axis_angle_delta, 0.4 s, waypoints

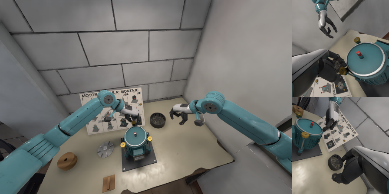R 469 -189 987, 0 1 -100, 75 66 0, 23, tips 15 20 124, 15 73 126, 6 43 74. L 486 58 955, 0 0 -100, -19 98 0, 5, tips -1 -34 124, 31 -63 125, 7 -45 70. Base. Camera 135 -3 1432, 77 -3 -63, -4 -100 0

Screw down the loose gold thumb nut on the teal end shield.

right position: 0.0 0.0 0.0; gripper: 2.3; thumb: 0.0 0.0 0.0; index: 0.0 0.0 0.0; middle: 0.0 0.0 0.0
left position: 0.0 0.0 0.0; gripper: 1.5; thumb: 1.7 0.6 0.0; index: -1.6 -0.6 0.0; middle: 0.0 0.0 0.0
base: 0.0 0.0 0.0
